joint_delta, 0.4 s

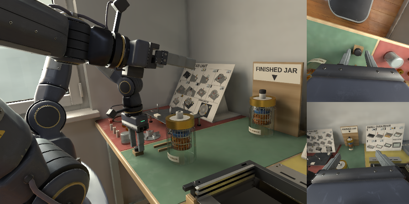R joints -29 -21 23 137 -84 46 -89, 357 -110 334, 96 8 -28, 8 -100 0, 110. L joints 11 23 28 127 -42 47 -121, 340 159 34, 0 0 -100, -18 98 0, 44. Torso joints 455. Camera 104 -551 368, 40 89 -23, 90 -42 -9

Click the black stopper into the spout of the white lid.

L498510494502488491509469
